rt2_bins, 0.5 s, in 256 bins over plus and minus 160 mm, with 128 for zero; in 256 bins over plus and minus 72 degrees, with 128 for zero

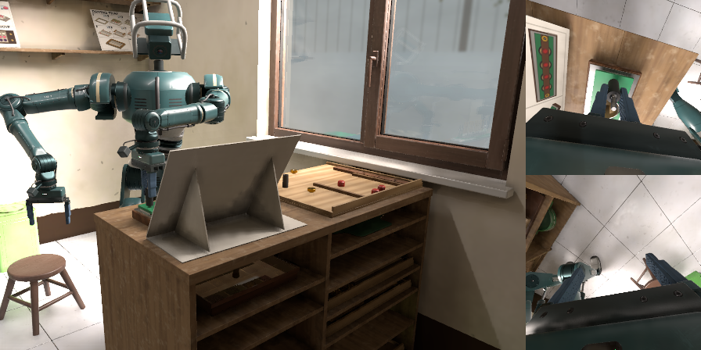R 281 -381 683, 0 0 -100, 0 -100 0, 110. L 591 3 873, 0 0 -100, -82 -58 0, 21. Base. Camera 1866 144 1244, -96 14 -25, 15 99 2

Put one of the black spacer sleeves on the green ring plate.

0 128 128 128 128 128 128 0 128 128 124 128 128 128 222 128 128 128
